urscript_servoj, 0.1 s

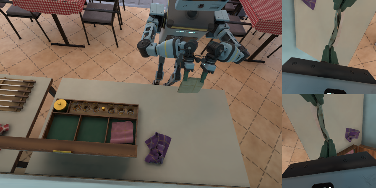R joints 117 15 -62 91 62 -103 -26, 597 -42 256, 46 7 -88, 89 1 46, 3. L joints 118 20 -64 94 65 -102 -26, 596 70 255, 46 -7 -88, -89 0 -46, 3. Torso joints 371. Base. Camera 1183 -345 1022, -50 3 -86, -6 100 6
servoj([2.0426, 0.2652, -1.0872, 1.5853, 1.0768, -1.8011, -0.4536]) # right
rq_move(248) # right
servoj([2.0644, 0.3528, -1.1235, 1.6379, 1.1299, -1.7715, -0.4483]) # left
rq_move(248) # left
set_torso([0.371])
set_base([0.000, 0.000, 0.0000])

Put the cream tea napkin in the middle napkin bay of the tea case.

servoj([2.0419, 0.2667, -1.0862, 1.5858, 1.0782, -1.8012, -0.4542]) # right
rq_move(252) # right
servoj([2.0651, 0.3509, -1.1239, 1.6360, 1.1303, -1.7724, -0.4480]) # left
rq_move(251) # left
set_base([0.011, -0.021, 0.0000])
